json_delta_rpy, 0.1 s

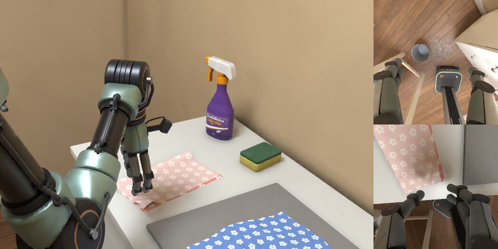R 467 -298 934, 7 0 -100, -75 -66 -5, 44, tips 0 -31 146, 12 30 147, -12 30 147. L 657 237 952, 0 0 -100, 0 -100 0, 126, tips 0 75 145, 12 -74 147, -12 -74 147. Camera -279 -621 1477, 86 24 -45, 28 -96 2

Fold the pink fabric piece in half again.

{"right": {"position": {"x": 7.7, "y": 5.8, "z": 0.6}, "rotation": {"roll": -0.1, "pitch": 0.3, "yaw": 6.9}}}
